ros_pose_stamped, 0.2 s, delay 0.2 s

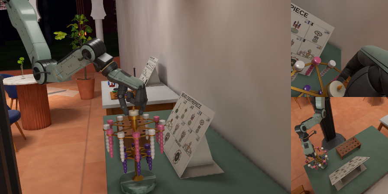R 531 -435 306, 2 -1 -100, 94 -34 2, 19, tips 20 28 149, 20 80 150, 8 53 78, -14 51 70. Camera 400 -1418 594, 17 96 -23, 98 -19 -5
pose: {position: {x: 0.5314, y: -0.4352, z: 0.3058}, orientation: {x: 0.818, y: 0.575, z: 0.006, w: 0.010}}
gripper: {position: 0.0192}
thumb: {thumb_x: 0.0202, thumb_y: 0.0283, thumb_z: 0.1489}
index: {index_x: 0.0204, index_y: 0.0801, index_z: 0.1502}
middle: {middle_x: 0.0084, middle_y: 0.0532, middle_z: 0.0780}
ring: {ring_x: -0.0141, ring_y: 0.0513, ring_z: 0.0696}

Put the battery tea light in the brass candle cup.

pose: {position: {x: 0.5317, y: -0.4347, z: 0.3040}, orientation: {x: 0.818, y: 0.575, z: 0.006, w: 0.010}}
gripper: {position: 0.0208}
thumb: {thumb_x: 0.0199, thumb_y: 0.0267, thumb_z: 0.1488}
index: {index_x: 0.0202, index_y: 0.0813, index_z: 0.1501}
middle: {middle_x: 0.0084, middle_y: 0.0528, middle_z: 0.0787}
ring: {ring_x: -0.0142, ring_y: 0.0513, ring_z: 0.0696}
